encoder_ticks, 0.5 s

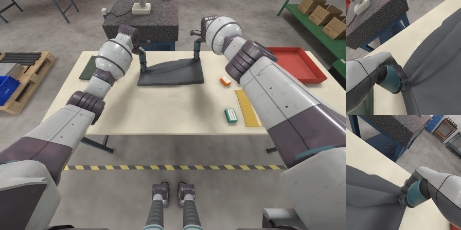R joints 95 10 -66 23 61 -58 10, 1013 -186 46, -22 -1 -97, 97 5 -22, 0, tips 22 47 154, 31 65 155, 7 59 153. L joints 72 21 -34 65 32 -86 22, 879 216 39, -33 -1 -94, -94 -4 33, 0, tips 22 -43 154, 30 -64 155, 5 -64 154. Torso joints 487. Base. Head 0 62. Camera 176 0 632, 47 0 -88, 0 -100 0
3126,2160,1297,2304,2739,1387,2156,0,22,47,154,31,65,155,7,59,153,2865,2282,1662,2793,2412,1070,2295,0,22,-43,154,30,-64,155,5,-64,154,487,0,0,2048,2048,2754

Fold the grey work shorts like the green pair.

3125,2157,1300,2297,2735,1412,2147,43,21,27,153,30,89,154,6,90,154,2860,2284,1664,2801,2402,1095,2298,44,22,-26,153,30,-89,154,6,-89,155,487,0,0,2048,2047,2753
